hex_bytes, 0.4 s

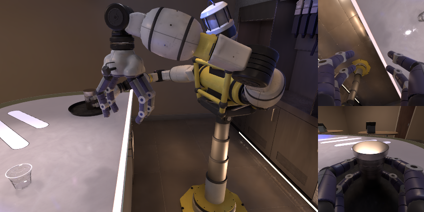R -542 519 1561, -84 26 -47, -48 0 88, 77, tips 29 -51 234, 29 52 234, -29 49 234, -29 -49 234. L -127 296 739, 0 100 0, -92 0 39, 115, tips 30 70 234, 29 -71 234, -29 -70 234, -29 71 234. Camera 595, 0 34 94, 100 0 0

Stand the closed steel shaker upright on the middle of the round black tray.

7EF8018038008008009BC80069D8538009F38758009EF88380060F8868008018008008008006D1800800800800800800800800800800800800
